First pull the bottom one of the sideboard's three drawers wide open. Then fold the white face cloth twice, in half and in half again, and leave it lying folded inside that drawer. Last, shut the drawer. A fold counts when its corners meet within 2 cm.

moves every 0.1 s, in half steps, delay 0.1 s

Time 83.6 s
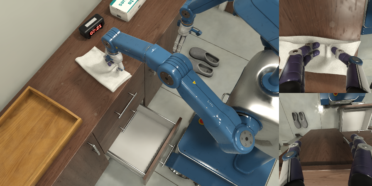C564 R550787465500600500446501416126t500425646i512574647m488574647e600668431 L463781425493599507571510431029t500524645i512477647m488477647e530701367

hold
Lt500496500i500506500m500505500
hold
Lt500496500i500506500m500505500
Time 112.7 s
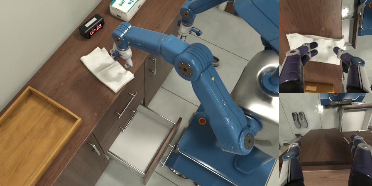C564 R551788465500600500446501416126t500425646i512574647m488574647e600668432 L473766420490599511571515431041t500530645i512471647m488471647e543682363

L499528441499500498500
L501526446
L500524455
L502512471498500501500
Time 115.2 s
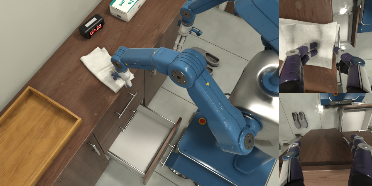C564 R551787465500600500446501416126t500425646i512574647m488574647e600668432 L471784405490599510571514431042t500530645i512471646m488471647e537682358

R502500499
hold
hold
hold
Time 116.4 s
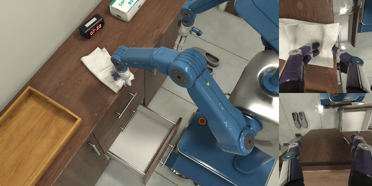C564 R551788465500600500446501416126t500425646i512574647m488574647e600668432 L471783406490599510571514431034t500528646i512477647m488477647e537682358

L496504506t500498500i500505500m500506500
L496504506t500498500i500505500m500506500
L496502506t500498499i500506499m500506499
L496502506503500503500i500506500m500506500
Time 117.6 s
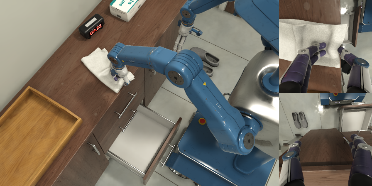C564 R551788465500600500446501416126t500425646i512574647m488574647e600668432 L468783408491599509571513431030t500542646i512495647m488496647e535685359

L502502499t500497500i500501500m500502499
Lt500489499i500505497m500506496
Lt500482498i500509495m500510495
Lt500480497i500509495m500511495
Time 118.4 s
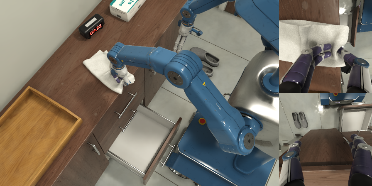C564 R551787465500600501446501416126t500425646i512574647m488574647e600668432 L469783408492599508572511431014t500539645i512507641m488509641e535686359

Lt500482497i500502500m500502499
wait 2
L496498506499500496500t500482497
L498498505493502492500
L498496505490502491500t500482497i500501500
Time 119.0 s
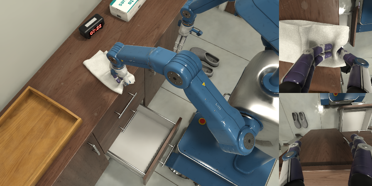C564 R551787465500600501446501416126t500425646i512574647m488574647e600668432 L469783408494600506572509431012t500539645i512509641m488510641e534687360

L499492503490500491500
L505496496493500494500t500488497i500503499
Lt500494499i500500501m500500501
Lt500499500i500497502m500497502
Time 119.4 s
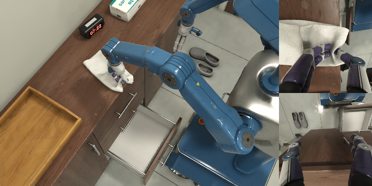C564 R551788465500600500446501416126t500425646i512574647m488574647e600668432 L468783408501600500572499430001t500527644i512508642m488509642e531692361

hold
hold
hold
hold
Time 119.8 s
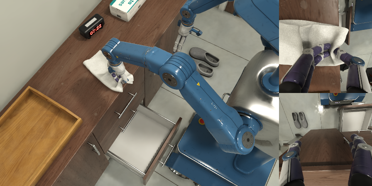C564 R551788465500600500446501416126t500425646i512574647m488574647e600668432 L468782408501600500572499430003t500526644i512506644m488506644e531691361

L503486501
L501476502
L499468503
L499464503
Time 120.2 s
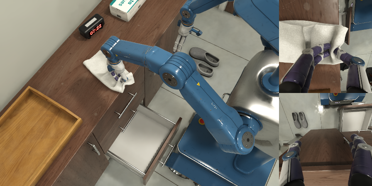C564 R551788465500600500446501416126t500425646i512574647m488574647e600668432 L467779409501600500572499430004t500526644i512505644m488506644e531691361

L501456502
L503448501
L502438499503500503500
L504430499504500505500
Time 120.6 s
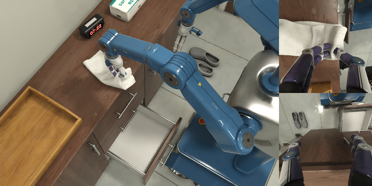C564 R551788465500600500446501416126t500425646i512574647m488574647e600668432 L466769410500600500572500430004t500526644i512505644m488506644e532690360

L506422498506500504500
L507418497506500504500
L507418495507500506500
L507420495504500505500
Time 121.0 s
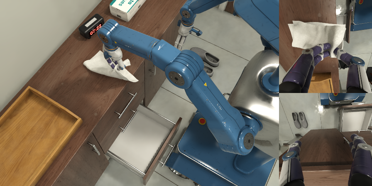C564 R551788465500600500446501416126t500425646i512574647m488574647e600668432 L466753410496600504572505431004t500526644i512505644m488505644e536683358

L507418495504502505500
L505422496504502505500t500499500i500501500
L507430495506500504500
L507436495506500504500
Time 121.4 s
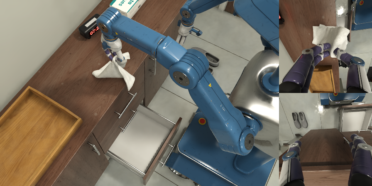C564 R551788465500600500446501416126t500425646i512574647m488574647e600668432 L466736410492599507571510430004t500526644i512505644m488505644e539679355

L507446495504500505500
L509460495
L509478495501500502500
L509494495
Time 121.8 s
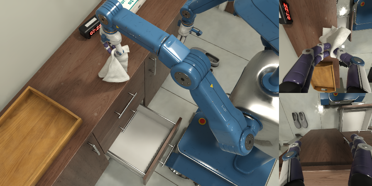C564 R551788465500600500446501416126t500425646i512574647m488574647e600668432 L466725410490599510571514431003t500526644i512505644m488505644e539677354

hold
hold
hold
hold
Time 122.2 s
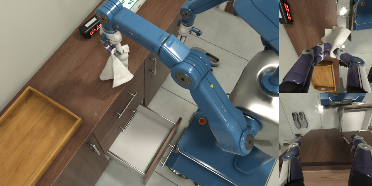C564 R551788465500600500446501416126t500425646i512574647m488574647e600668432 L466724410490599510571514431003t500526644i512505644m488505644e540677354

hold
hold
hold
hold
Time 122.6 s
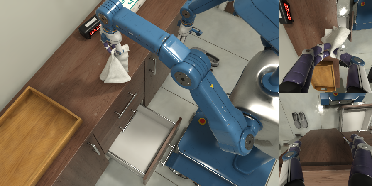C564 R551788465500600500446501416126t500425646i512574647m488574647e600668432 L466724410490599510571514431003t500526644i512505644m488505644e540677354

hold
hold
hold
hold
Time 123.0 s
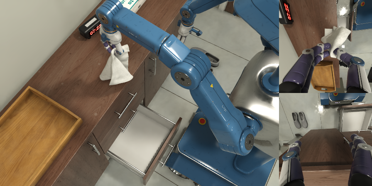C564 R551788465500600500446501416126t500425646i512574647m488574647e600668432 L466724410490599510571514431003t500526644i512505644m488505644e540677354

hold
hold
hold
hold
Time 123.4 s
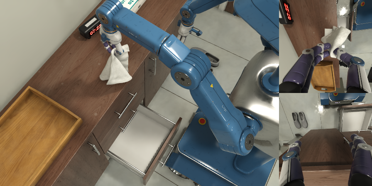C564 R551788465500600500446501416126t500425646i512574647m488574647e600668432 L466724410490599510571514431003t500526644i512505644m488505644e540677354

hold
hold
hold
hold
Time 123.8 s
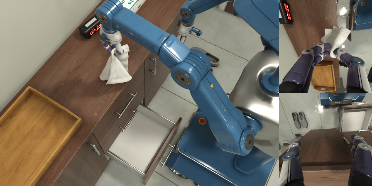C564 R551788465500600500446501416126t500425646i512574647m488574647e600668432 L466724410490599510571514431003t500526644i512505644m488505644e540677354

hold
hold
hold
R492484495500516500500t500503500i500497500m500497500 L515486494501500504500
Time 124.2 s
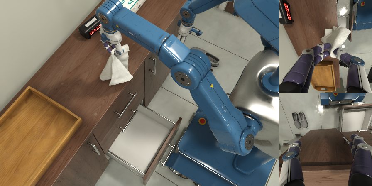C564 R551788465500600500446501416126t500425646i512574647m488574647e600668432 L466724410490599510571514431003t500526644i512505644m488505644e540677354

R478468493498532501500t500512500i500488500m500488500 L523468493500502506500
R466456489498540501500 L531458492503516507500
R455450489498546501500t500510499i500490499m500490499 L534456494503530507500
R451448489496550501500t500507499i500490499m500490499 L531452492501542508500
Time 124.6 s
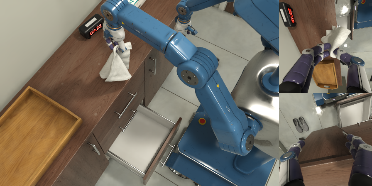C564 R545781464500600500427500432109t500436646i512562647m488562647e599668428 L470718410486598512565518426003t500526644i512505644m488505644e544673352

R453450488494550502500t500506500i500489500m500489500 L529454493502550510500
R455450487490550502500t500506500i500488500m500488500 L529456493500554511500t500499500
R456448485488550502500t500506500i500487500m500487500 L528460494498554511500t500497499i500502499m500502499
R456450485484546502500t500508500i500488500m500488500 L521472494495552510500t500495499i500503498m500503498
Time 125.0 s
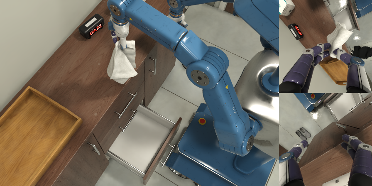C564 R534770461499600495407497464088t500444646i512549647m488549647e597668425 L475708410484597517532522408003t500526644i512506644m488505644e550667349

R456450487480544503500t500508500i500488500m500488500 L515482494495552510500t500497499i500502499m500502499
R457452489477544507500t500509500i500488500m500488500 L509492496493552511500t500501500i500499500m500499500
R457454488474542510500t500509500i500495500m500495500 L507496497492554512500
R459458488471538513500t500509500i500495500m500495500 L507500497491552510500
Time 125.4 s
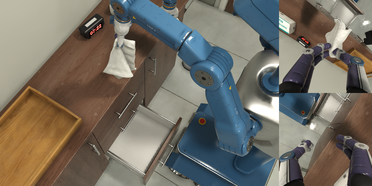C564 R523759458492598481400492498064t500454646i512535647m488535647e596670428 L476704409484597520492518402002t500525644i512506644m488506644e552666347

R460460485467536515500t500510500i500497500m500497500 L507500495491552510500t500499500i500501500m500501500
R462464484463532516500t500502500 L505500496492552512500t500499500i500501500
R465468486461530517500t500510498i500490498m500490498 L505500496492554512500
R470470484460528518500t500505500i500499500m500499500 L507500495492554512500
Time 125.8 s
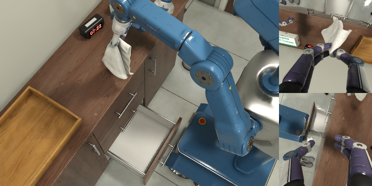C564 R514751455475589462405485527052t500462646i512532647m488532647e597671434 L476704409484597520453510412002t500525644i512506644m488505644e552666347

R472472483458524518500 L507500495492554512500
R476476481458520518500t500501501 L507500495492552512500t500497499i500502499m500502499
R479480484458518518500 L506500498491552510500t500499500i500500499m500501500
R485482489461516517500 L506500498491552510500t500501500m500499500
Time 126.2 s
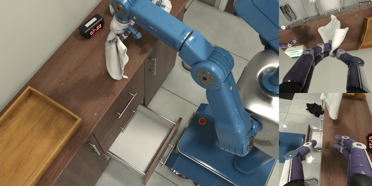C564 R507745451457570443413486548046t500468646i512530647m488530647e599673441 L477704409484597520422500437001t500524644i512506644m488506644e553665347

R488484490461514517500 L505500496492554512500t500501500i500499500
R490486491465512515500 L505500496492552512500t500499500i500501500m500501499
R491486493467512515500 L507500495492552512500i500501500
R492488495473510513500 L507500495492552512500t500497499i500502499m500502499
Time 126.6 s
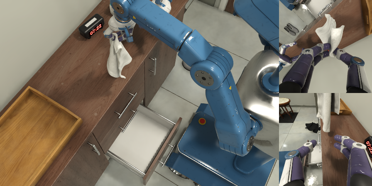C564 R503742449444547432420491559046t500468646i512531647m488531647e599676446 L477704409484597520404490472003t500525644i512506644m488505644e552666347

R493490494478508510500 L505500496492552512500t500499500i500501500m500501500
R499494496488504507500 L505500496491550510500t500498499i500502499m500502499
L507500495491548510500t500501500i500499500m500500501
L507500495493544509500m500500499
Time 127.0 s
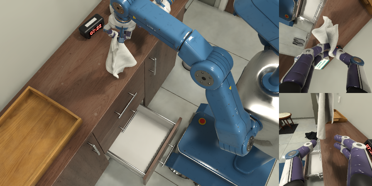C564 R501740449438534429423495564046t500468646i512531647m488531647e599678449 L477704409484597519402481511001t500524644i512506644m488506644e552666347

L506500498495536508500m500500499
L505500496496528506500m500500499
R503498497 L505500496498522505500i500501500
L507500495499512503500
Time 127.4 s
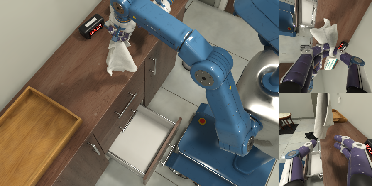C564 R501740449438534429423495564046t500468646i512531647m488531647e599678449 L476704409484597520410477538003t500525644i512505644m488505644e552666347

hold
hold
hold
hold
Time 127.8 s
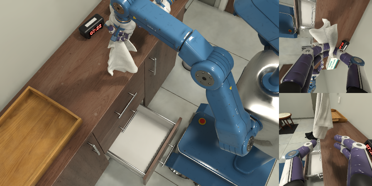C564 R501740449438534429423495564046t500468646i512531647m488531647e599678449 L477704409484597520411477540003t500525644i512505644m488505644e553665347

hold
hold
hold
hold
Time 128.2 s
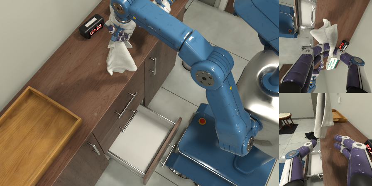C564 R501740449438534429423495564046t500468646i512531647m488531647e599678449 L477704409484597520411477540003t500525644i512505644m488505644e553665347

hold
hold
hold
hold
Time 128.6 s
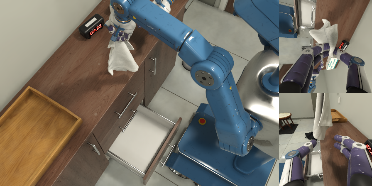C564 R501740449438534429423495564046t500468646i512531647m488531647e599678449 L477704409484597520411477540003t500525644i512505644m488505644e553665347

hold
hold
hold
hold
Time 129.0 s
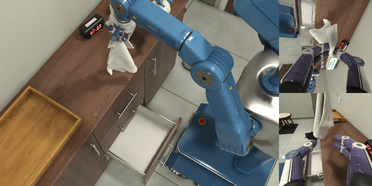C564 R501740449438534429423495564046t500468646i512531647m488531647e599678449 L477704409484597520411477540003t500525644i512505644m488505644e553665347

hold
hold
hold
hold
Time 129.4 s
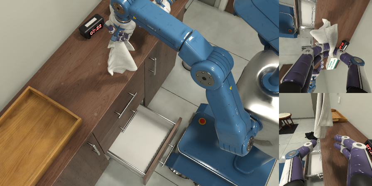C564 R501740449438534429423495564046t500468646i512531647m488531647e599678449 L477704409484597520411477540003t500525644i512505644m488505644e553665347

hold
hold
hold
hold
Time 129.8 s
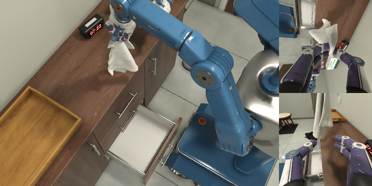C564 R501740449438534429423495564046t500468646i512531647m488531647e599678449 L477704409484597520411477540003t500525644i512505644m488505644e553665347

hold
hold
hold
hold
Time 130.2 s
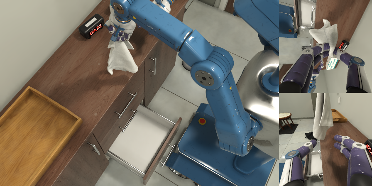C564 R501740449438534429423495564046t500468646i512531647m488531647e599678449 L477704409484597520411477540003t500525644i512505644m488505644e553665347

hold
hold
hold
hold
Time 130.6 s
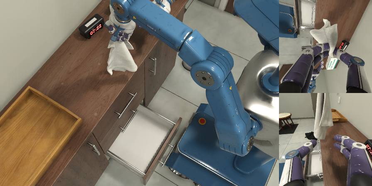C564 R501740449438534429423495564046t500468646i512531647m488531647e599678449 L477704409484597520411477540003t500525644i512505644m488505644e553665347

hold
hold
hold
hold
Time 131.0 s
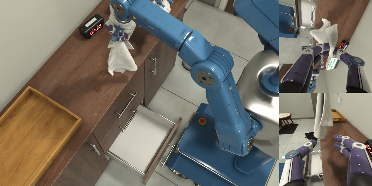C564 R501740449438534429423495564046t500468646i512531647m488531647e599678449 L477704409484597520411477540003t500525644i512505644m488505644e553665347

hold
hold
hold
hold
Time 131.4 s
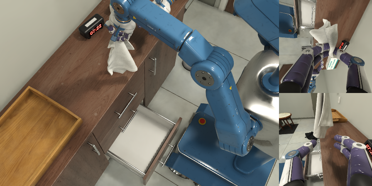C564 R501740449438534429423495564046t500468646i512531647m488531647e599678449 L477704409484597520411477540003t500525644i512505644m488505644e553665347

hold
hold
hold
hold
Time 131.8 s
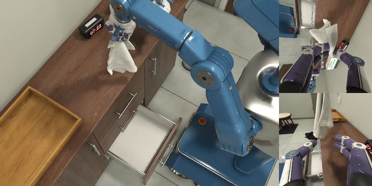C564 R501740449438534429423495564046t500468646i512531647m488531647e599678449 L477704409484597520411477540003t500525644i512505644m488505644e553665347

hold
hold
hold
hold
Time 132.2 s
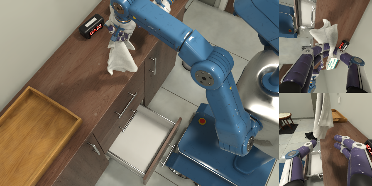C564 R501740449438534429423495564046t500468646i512531647m488531647e599678449 L477704409484597520411477540003t500525644i512505644m488505644e553665347

hold
hold
hold
hold
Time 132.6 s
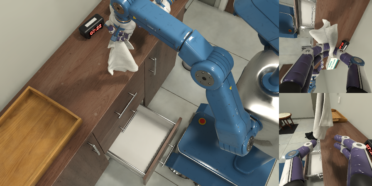C564 R501740449438534429423495564046t500468646i512531647m488531647e599678449 L477704409484597520411477540003t500525644i512505644m488505644e553665347

hold
hold
hold
hold
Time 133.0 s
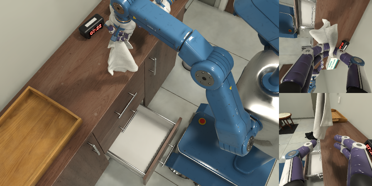C564 R501740449438534429423495564046t500468646i512531647m488531647e599678449 L477704409484597520411477540003t500525644i512505644m488505644e553665347

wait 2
R498494484492506497500t500503500i500498500m500498500
R491492471487512494500t500509498i500493499m500493499
R489492466487514494500t500504499i500497499m500497499
R488490464485514495500t500510497i500492498m500492498 L505500496
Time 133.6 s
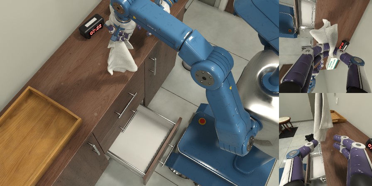C564 R499739445435531430427501568037t500473645i512527646m488527646e598677447 L477704409484597520411477540003t500525644i512505644m488505644e553665347

R488492464485514495500t500497501i500502501m500502501
R488492464485516495500
R488492464485514495500
R486492463487512494500
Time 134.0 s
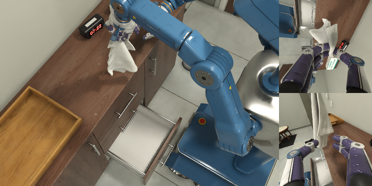C564 R496738437429526435436513576039t500472645i512528647m488528647e596673437 L477704409484597520411477540003t500525644i512505644m488505644e552666347

R481496462490510495500
R478500464490508497500
R478504470
R478504476498502501500
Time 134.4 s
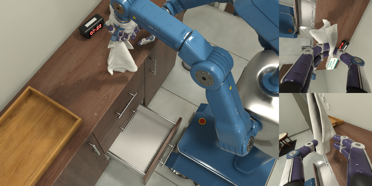C564 R491738431426525438441520578040t500471645i512528647m488528647e593673431 L477704409484597520411477540003t500525644i512505644m488505644e552666347

R479504478
R481504477
R481506477
R481506477
